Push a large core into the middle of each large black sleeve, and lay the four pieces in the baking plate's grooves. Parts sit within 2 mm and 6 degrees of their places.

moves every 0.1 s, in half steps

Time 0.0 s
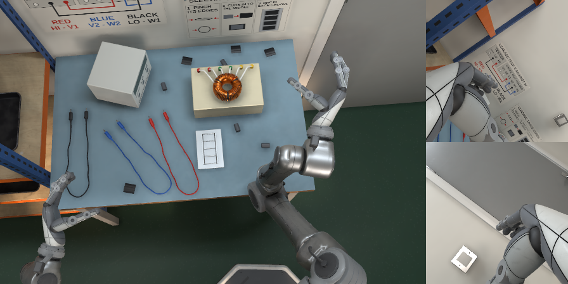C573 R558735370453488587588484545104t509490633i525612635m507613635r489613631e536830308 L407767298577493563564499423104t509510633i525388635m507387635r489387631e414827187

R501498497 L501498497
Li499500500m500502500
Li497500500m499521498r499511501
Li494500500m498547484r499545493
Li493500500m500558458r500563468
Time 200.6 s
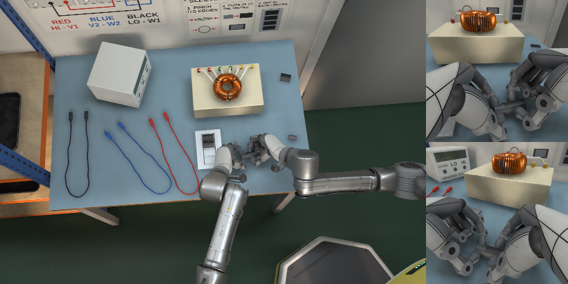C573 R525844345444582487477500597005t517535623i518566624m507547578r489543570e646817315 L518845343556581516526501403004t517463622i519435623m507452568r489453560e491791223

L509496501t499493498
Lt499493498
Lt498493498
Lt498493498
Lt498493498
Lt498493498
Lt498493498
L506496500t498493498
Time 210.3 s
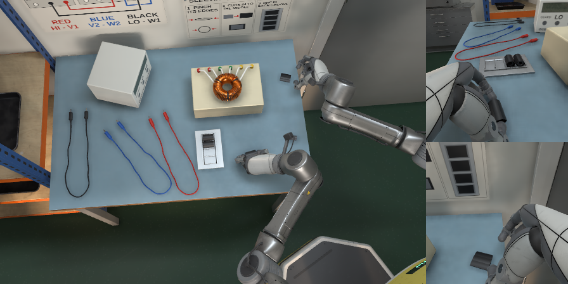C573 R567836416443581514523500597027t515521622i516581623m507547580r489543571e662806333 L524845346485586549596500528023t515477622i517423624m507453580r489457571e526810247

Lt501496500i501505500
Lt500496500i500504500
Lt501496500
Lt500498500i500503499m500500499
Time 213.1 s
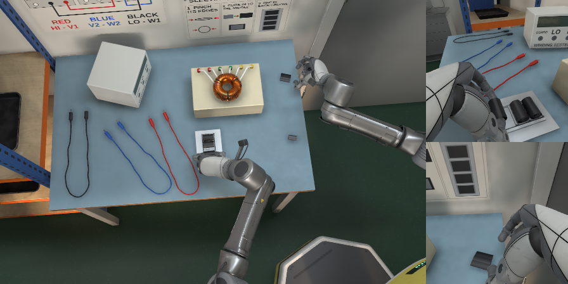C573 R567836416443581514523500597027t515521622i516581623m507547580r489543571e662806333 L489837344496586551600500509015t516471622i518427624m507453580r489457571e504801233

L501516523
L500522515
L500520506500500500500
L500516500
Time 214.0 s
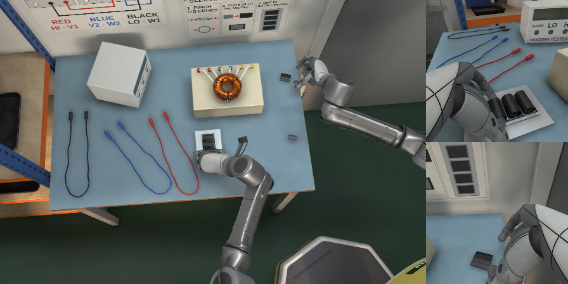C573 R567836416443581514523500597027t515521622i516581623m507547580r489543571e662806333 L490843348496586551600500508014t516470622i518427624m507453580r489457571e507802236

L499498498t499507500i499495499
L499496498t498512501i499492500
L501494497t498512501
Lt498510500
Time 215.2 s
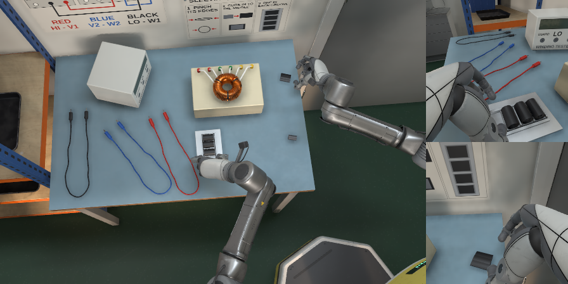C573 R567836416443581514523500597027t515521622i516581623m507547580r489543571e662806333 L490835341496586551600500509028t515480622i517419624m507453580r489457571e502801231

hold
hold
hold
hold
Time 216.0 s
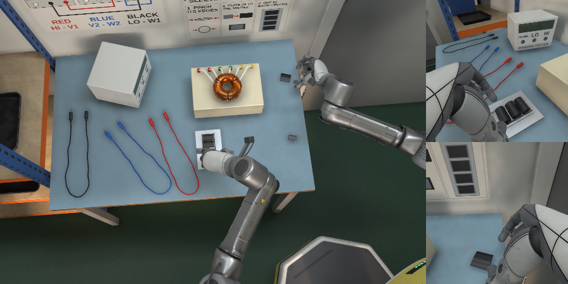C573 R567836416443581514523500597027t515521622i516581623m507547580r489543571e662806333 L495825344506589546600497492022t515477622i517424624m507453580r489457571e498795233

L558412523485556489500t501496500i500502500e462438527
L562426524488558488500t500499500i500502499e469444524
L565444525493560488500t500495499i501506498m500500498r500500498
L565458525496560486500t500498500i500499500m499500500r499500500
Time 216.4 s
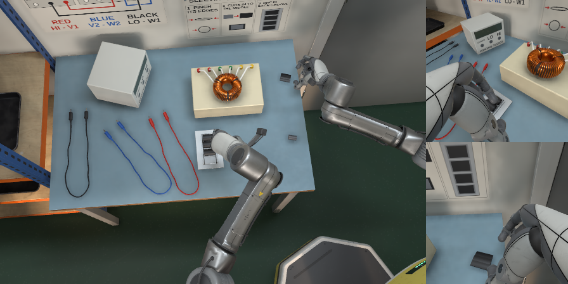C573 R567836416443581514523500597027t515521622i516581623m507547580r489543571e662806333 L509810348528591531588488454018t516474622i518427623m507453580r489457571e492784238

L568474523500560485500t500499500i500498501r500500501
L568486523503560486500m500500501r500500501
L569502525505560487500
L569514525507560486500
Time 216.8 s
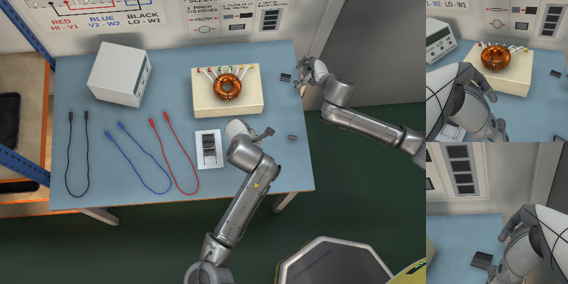C573 R567836416443581514523500597027t515521622i516581623m507547580r489543571e662806333 L523807353546587515560482422017t516473622i518426624m507453580r489457572e491780241

L571528524510558487500
L570542522512558488500
L572560522516558491500
L569574521517556493500
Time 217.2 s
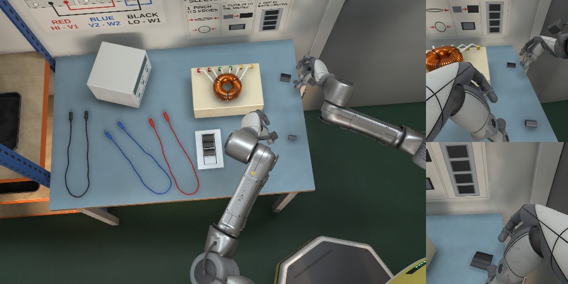C573 R567836416443581514524500597027t515521622i516581623m507547580r489543571e662806333 L541818358556583497515487402017t516473622i518426624m507453580r489457571e495781247

L563582517519550494500
L556584513520542496500
L543572510516532497500
L531554506513522499500
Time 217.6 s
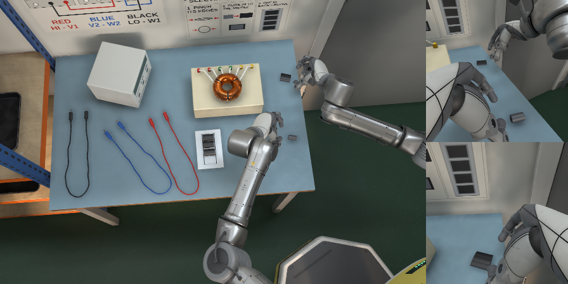C573 R567836416443581514524500597027t515521622i516581623m507547580r489543571e662806333 L551833361557582491487498401017t516473622i518426624m507453580r489457571e503787253

L518530501506512500500
hold
hold
hold
R482506503t500504501i500497500 L518510497
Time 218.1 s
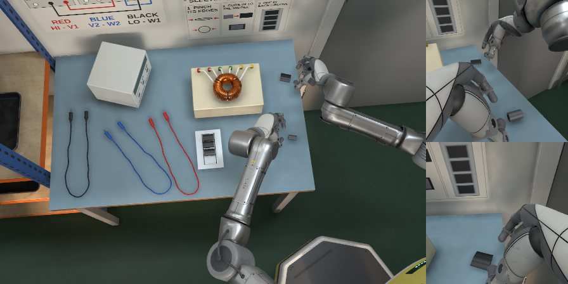C573 R567836416443581514523500597027t515521622i516581623m507547580r489543571e662806333 L552836361556582490483500401017t516473622i518426624m507453580r489457571e505788254

R464518507t500503500 L536520493500498500500
R457530507t500509499i501491498m500500498r500500498 L539530494
R468534507t500502500i500498500m500500501r500501500 L528534495502496499500e518516501
R482532503t500504499i501495499m499500500r500500499 L517532495
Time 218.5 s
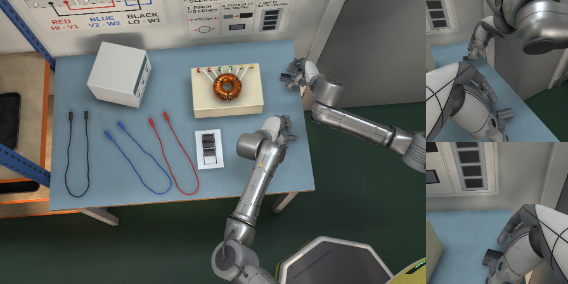C573 R560841418443581513523500597018t516526622i517575623m507547579r489543570e654805333 L558841361557582491484500401017t516473622i518426624m507453580r489457571e509792254

R493524499t500498501i500502501m500500501r500500501 L507526495
R501514497 L501514497
hold
Rt500498500
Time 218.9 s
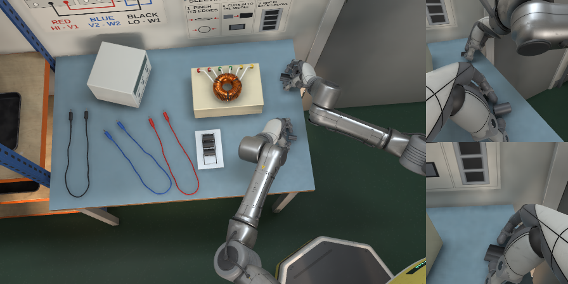C573 R559845418443581514523500597019t516527622i517576623m507547580r489544571e652806332 L560845360557582492485500401017t516473622i518425624m507453580r489457571e510793253

hold
Rt500501500i500498500 Lt500499501i500502500
R501498497t501505500i500495500 Lt500496501i500505500
R501496497t501509500i500492500 L501498497
R500494500t501504500i501495500 Lt501495500i501505500
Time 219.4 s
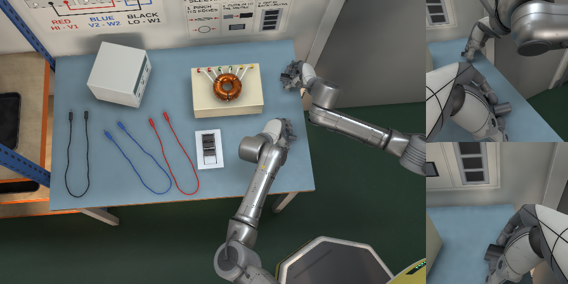C573 R559845418443581514523500597012t516531622i518572624m507547580r489544571e652806332 L560845360557582492485500401013t516471622i518429624m507453580r489457571e510793253

R500492500i500498500 Lt501495500i501505500
Rt500502499i501497498 Lt501495500i501505500
R501492497t500505499i501495498m500500497r500500497 Lt501495500i500505500
Rt500507498i501493497 Lt501495500i500505500
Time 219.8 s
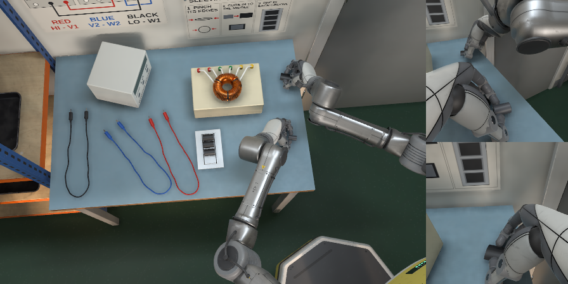C573 R559844418443581514524500597010t517532622i518570623m507547579r489544570e652806332 L560845360557582492485500401005t517466622i519434624m507453580r489457571e510793253

R501494497t500506498m500500496r500500497 L499494498t500499500i500502499
Rt500506499i500494499m500500497r500500497 L491470495t500497498i501504497m500500498r500500498
R498490496t500505500m500500497r500500497 L478442490499496498500t500494498i501507496m500500496r500500497
R495464489500498500500t500505500m500500497r500500497e505490511 L449430478500490496500t500494498i501506497r500500497
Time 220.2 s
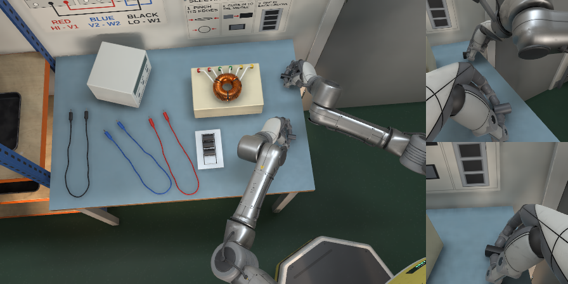C573 R559844418443581514523500597002t518537621i519564622m507547574r489544566e652805332 L558840360557582492487500401004t517465622i519436623m507453578r489457570e507791252

R492436475499496503500t500506499i501495499m500500497r500501497e513490514 L425436466499484492500m500500497r500500497
R482420451501492508500t500504499i501496499m500500497r500501497e518498507 L407450459500480489500t500493498i501506498m500500497r500500497
R471422426502486510500t499503500i500497500m500500497r500501497 L400466458499478487500t500493498m500500497r500500497
R464434409501482513500t500501500i500499500m500501498r500501498 L394486456499478487500t500493498i501507497m500500497r500499497
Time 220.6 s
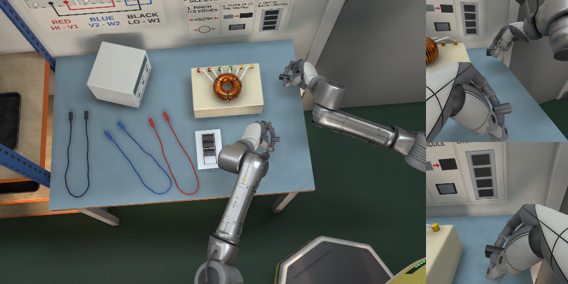C573 R555829409439578511518500598000t518539621i519564623m507547570r489545562e657806333 L540829353563578500500500400004t517464622i519436623m507453574r489457566e496789239

R461448402500480515500i500499500m500501500r500501501 L393500456501478487500t500493498i501508497m500500497r500499497
R456466397500480515500t499500500i500499500m500500503r500500503e507522475 L397518457502478488500
R457480392500480515500i500499500m500500504r500499504e505524470 L402532459502478488500t500494498i501507497m500500497r500499497
R456492391501478517500i500499500m500500504r500499504e502528464 L416544466501482491500t500496499i501504498m500499497
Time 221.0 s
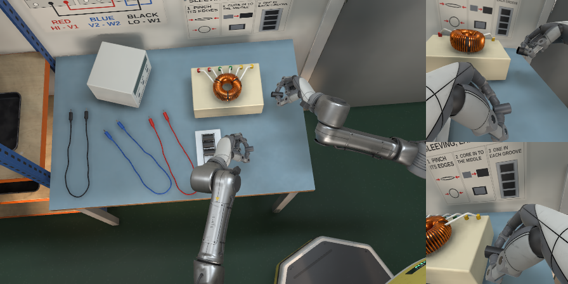C573 R546821388430571503505500600003t517537622i518565624m507547572r489545564e659810327 L519832345568572512516501401004t517464622i519436624m507453570r489455562e491790225

R456502391499478518500i500500499m500500504r500499503e500530459 L438550472501484493500t500497499m500499499r500499499
R457514392498478516500t500501500r500499502e498532455 L479542487500490496500t500496499
R457524392498478516500i500499500m500500503r500500502e496532450 L513530499t500495499i501505498
R460542400498480516500t500500499i500499500r500500502e496534445 L521512504t500494499i501506498m500499500r500499500
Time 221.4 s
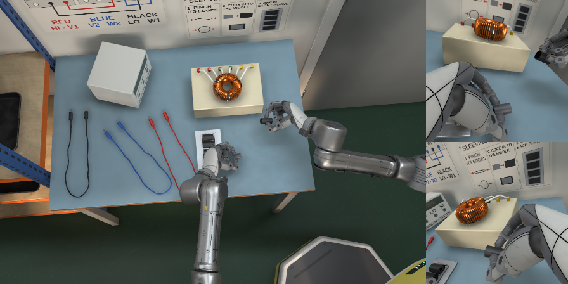C573 R536823365423563492490500599004t517536623i518566624m507547576r489544568e659817318 L512841342570569517523500403005t517465622i519436623m507452569r489454561e493794222

R463556407498482516500e495532441 Lt500496499i500503499
R468562418497484514500m499500501 Lt500497499m500500501r500500501
R471562432498486512500t500501500r500500501 L502498499t500497499m500501502r500501502
R478554457499492507500t500502500m500500501 Lt500497499m500501502
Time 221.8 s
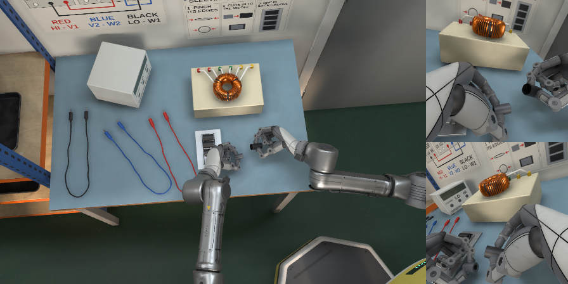C573 R529834349419556483479500598005t517535622i518566624m507547578r489544569e657823305 L513841342570569517524500403005t517465622i518435624m507452570r489454562e493794222

R484544478 Lt500497499
R492522492
R499508498
hold
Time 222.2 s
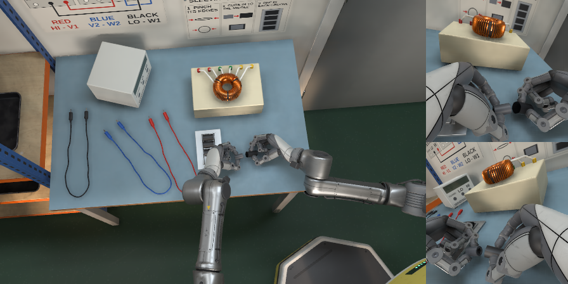C573 R525841345418554481477500597005t517536622i518566624m507547578r489544570e655825301 L513841342570569517524500403005t517465622i518435624m507453571r489455563e493794222

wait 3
R503498501
R504498500 L504498498
R504498500
Rm500500501 Lt500497499m500500501r500500501
Lt500497499
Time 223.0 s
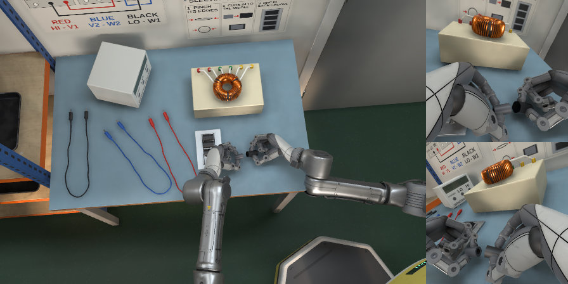C573 R526841345418554481477500597005t517536622i518566624m507547578r489544570e655825301 L513841342570569517524500403005t517465622i518436624m507453571r489455563e493794222

Lt500497499
L507498501500498500500t499496499
L512498503500494500500t499496499
L517498504500492500500t499497499
L516496502t499497499
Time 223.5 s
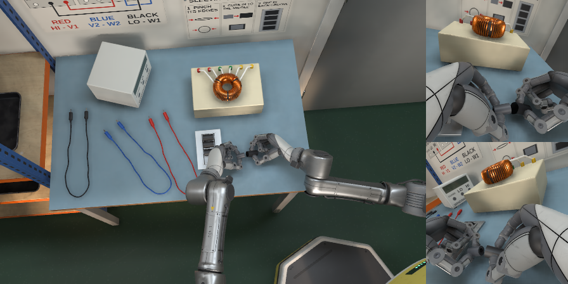C573 R526841345418554481477500597005t517536622i518566624m507547579r489544570e655825301 L514842343570569519526500403005t517465622i518435624m507453572r489455564e494795221

L513498501t499496499
Rt500501500 L509498501t499496499
L504502500t499496499
R502498499501500497500 L503504501501500502500t499497499
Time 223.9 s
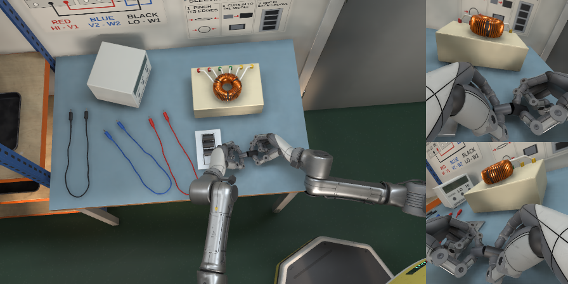C573 R526841345418554481477500597005t517535623i518566624m507547579r489544570e655825301 L516842343569569520527500404005t517465622i518435624m507453572r489455564e494796221

R499498498502498490500 L504508498500500506500t499497499
R497498499505498481500 L504508498498500512500t499496499
R497498499507500475500 L502506499495500515500t499496499
R497500497507500471500e473478540 L502504499494500518500t499496499
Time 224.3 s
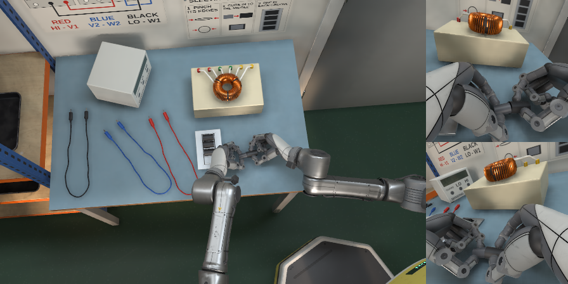C573 R525842345425564482476500597005t517535623i518566624m507547579r489544570e653823305 L516844343564574519527501404005t517465622i518435624m507453572r489455564e495796222

R495500498506500469500 L504502498497500519500t499497499
R495502498506500469500 L506500500497500519500t499497499
R497500497507500475500e469480528 L509500501497500514500t499497499
R498500496504500483500 L509498501498500510500t499496499e499498509
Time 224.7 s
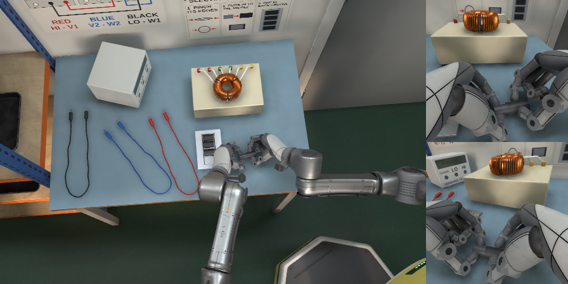C573 R525843345440578486477500597005t517535623i518567624m507547579r489544570e647819312 L516845343555582517527501404005t517465622i519436624m507453572r489455564e495797222

Re490486522 L509496501t499496499e499496507
L509496501t499496499e500498506
L512496502t499497499
L512496502t499497499
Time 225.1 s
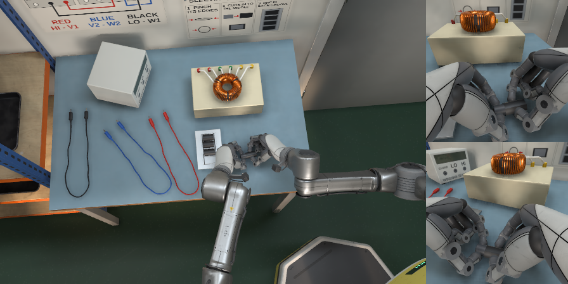C573 R525843345443581486477500597005t517535623i518567624m507547579r489544570e647817314 L518845344553583516527501404005t517465622i518435624m507453572r489455564e495797222

Lt499497499
Lt499496499
L504498498t499496499
Lt499496499
Lt499496499
Lt499497499
Lt499497499
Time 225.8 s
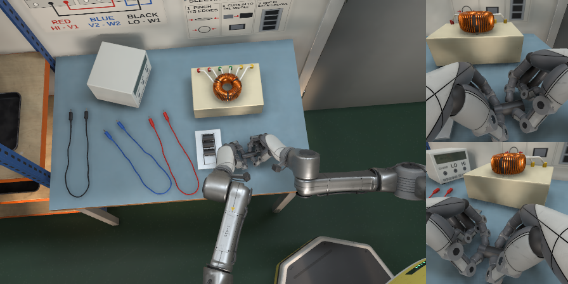C573 R525843345443581486477500597005t517535623i518566624m507547579r489544570e647817314 L519845344553583516527501404005t517465622i518435624m507453572r489455564e496797223

R500500500 Lt499496499
Lt499496499
Lt499496499
Lt499497499
Lt499497499
Lt499497499
Lt499499500i500501500
